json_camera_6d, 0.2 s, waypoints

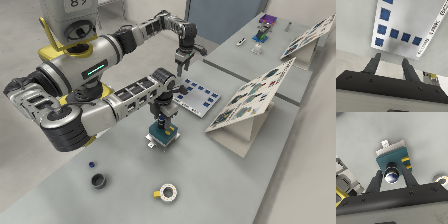R -24 36 701, -5 64 77, 68 58 -44, 51. L 79 -211 915, -5 65 76, -57 61 -55, 58. Base. Camera 665, 5 -64 -76
{"right": {"position": [-0.024, 0.036, 0.701], "rotation": [0.728, -0.501, 0.467, 0.683, 0.582, -0.441], "gripper": 0.051}, "left": {"position": [0.079, -0.211, 0.915], "rotation": [0.818, 0.465, -0.339, -0.573, 0.606, -0.552], "gripper": 0.058}, "base": [0.000, 0.000, 0.000]}

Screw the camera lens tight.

{"right": {"position": [-0.024, 0.037, 0.701], "rotation": [0.724, -0.505, 0.470, 0.688, 0.579, -0.438], "gripper": 0.051}, "left": {"position": [0.079, -0.211, 0.915], "rotation": [0.818, 0.465, -0.339, -0.573, 0.606, -0.552], "gripper": 0.058}, "base": [0.000, 0.000, 0.000]}
